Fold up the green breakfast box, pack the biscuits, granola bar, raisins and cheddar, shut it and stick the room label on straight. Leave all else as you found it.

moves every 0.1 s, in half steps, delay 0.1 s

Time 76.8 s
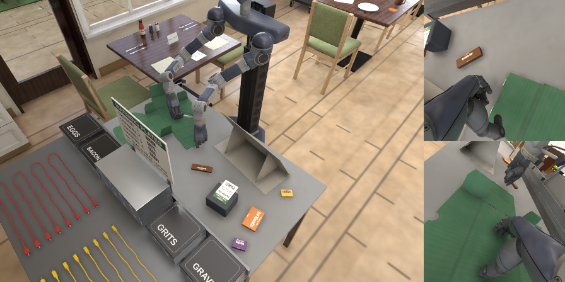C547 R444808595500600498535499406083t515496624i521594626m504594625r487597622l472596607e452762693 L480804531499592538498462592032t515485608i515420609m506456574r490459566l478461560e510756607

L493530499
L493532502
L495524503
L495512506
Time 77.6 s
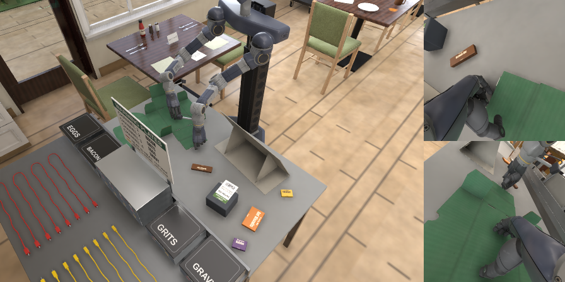C547 R444808595500600498535499406083t515496624i521594626m504594625r487597622l472596607e452762693 L478810533499593536498464593031t515485608i516421608m506456574r490459566l478461560e511758610

L495498509
L497488508
L497476508i500503500
L493466509i501505500
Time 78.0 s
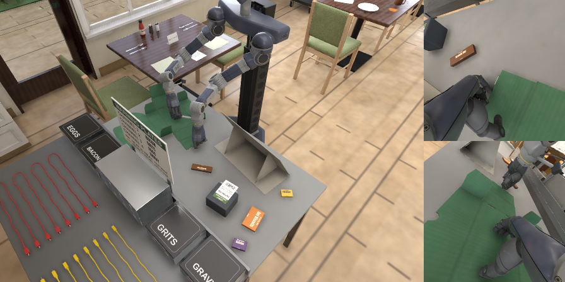C547 R444808595500600498535499406083t515496624i521593626m504594625r487597622l472596607e453763693 L477808534499593537498463593033t515485608i515417609m506456574r490459566l478461560e511757610

L490462515
L485460522i501507499
L480462528i501508499
L478468534i501510498
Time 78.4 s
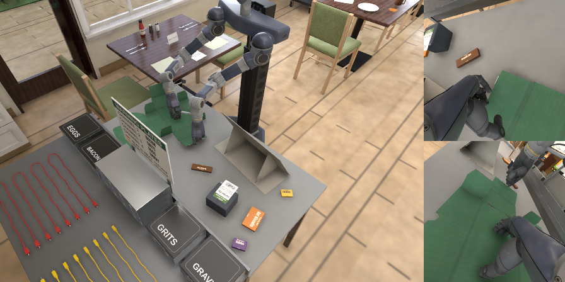C547 R444808595500600498535499406083t515496624i521593626m504594625r487597622l472596607e453763693 L476800536499593536498464593034t515485608i515415610m506456574r490459566l478461560e509756611

L476476540
L472484544i502511499
L472494544
L475506544500504500500i501507502
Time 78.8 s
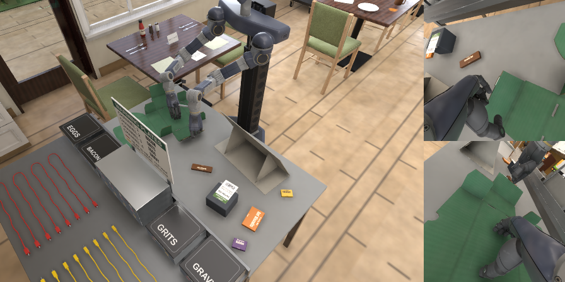C547 R444808595500600498535499406083t515496624i521593626m504594625r487597622l472596607e453763693 L473793541498594535497465594031t515485608i516421607m506456574r490459566l478461560e508754615

L480512541496502499500
L485512534494502498500i499497505e508510535
L490510528492502497500i498493505
L493498515494500501500i498495502
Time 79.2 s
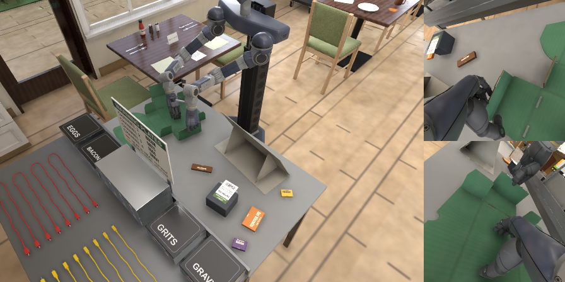C547 R444808595500600498535499406083t515496624i521594626m504594625r487597622l472596607e452762693 L468793549499595531499469595028t515485608i517427609m506456574r490459566l478461560e509756622

Li499496501
Li499497500
hold
Li500499499
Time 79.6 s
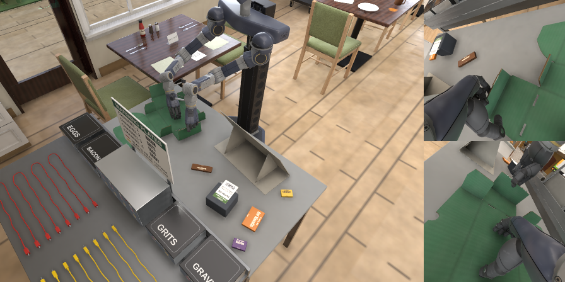C547 R444808595500600498535499406083t515496624i521594626m504594625r487597622l472596607e452762693 L468793551499596529499471596031t515485608i515421610m506456574r490459566l478461560e510756624

Li500500499
hold
L498502499498500499500t501498498i500501500
L499506494488490498500t501495498
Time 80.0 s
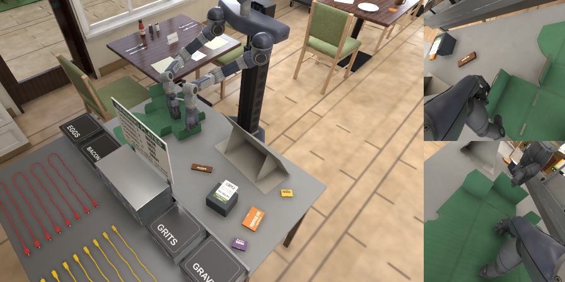C547 R444808595500600498535499406083t515496624i521594626m504594625r487597622l472596607e452762693 L468793551499596529499471596032t515485608i515419610m506456574r490459566l478461560e510756624

L502512488476476499500t501493499
L502512484470468496500t501488500
L499510482471468495500t500494500
L497506488480478497500t500499500
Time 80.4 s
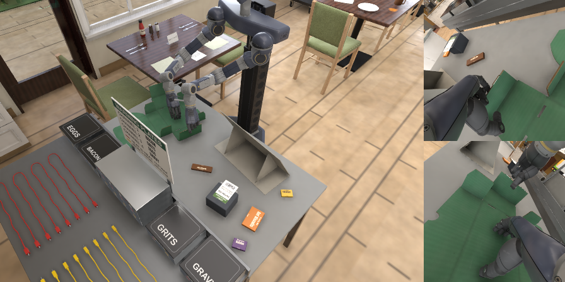C547 R444808595500600498535499406083t515496624i521594626m504594625r487597622l472596607e452762693 L468795548498599514483486598024t517477607i515420610m506456574r490459566l478461560e512760626

Lt500503500
L500500497497500500500
Lt500501500
Lt499504500i500502500
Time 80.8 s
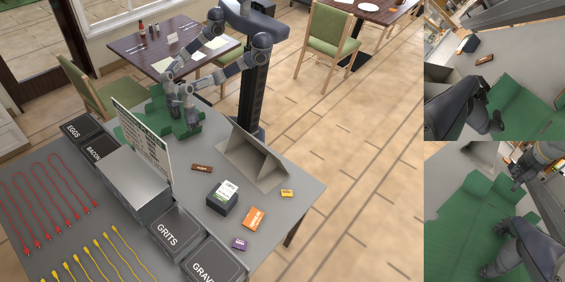C547 R444808595500600498535499406083t515496624i521594626m504594625r487597622l472596607e452762693 L468796546498600504474495596023t517477607i515420610m506456574r490459566l478461560e513761626

Lt500497498i501508498m500500498r500500499l500500499
Lt500489497i502516496m500500497r500500497l501500497
Lt502482494i504522492m500500497
L500502500i503516494m500500497r500500497l501499497
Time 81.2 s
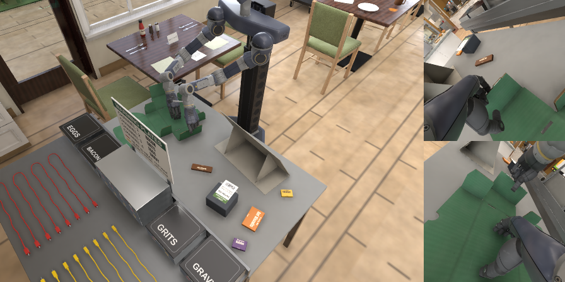C547 R444808595500600498535499406083t515496624i521594626m504594625r487597622l472596607e452762693 L468795546498600504474495597017t517474605i516426609m506456572r490459564l479461559e513761626

Lt502486495i503514493m500500497r500500497l501500497
Lt501490498m500500497l500500498
Li501507497m500500497r500500497l500500498
Lt501492498i501510496m500500497l500500498
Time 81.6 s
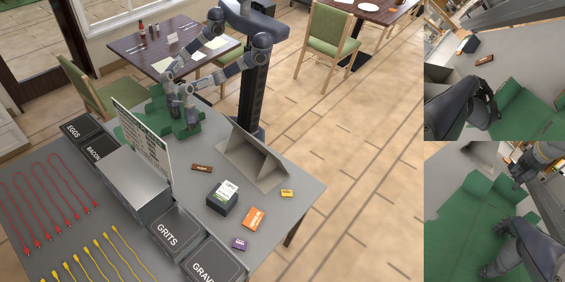C547 R444808595500600498535499406083t515496624i521594626m504594625r487597622l472596607e452762693 L468796546498600504474495597000t519459601i519440604m506456568r490460561l479461555e513761626

Lt501492496i502511495m500500497r500499497l500499498
L496500505492496497500t501492495i503513493l500499498
L494496511482494493500t501488493i503516492m500499498
L490484513482496496500i502516491r500499499l500499499
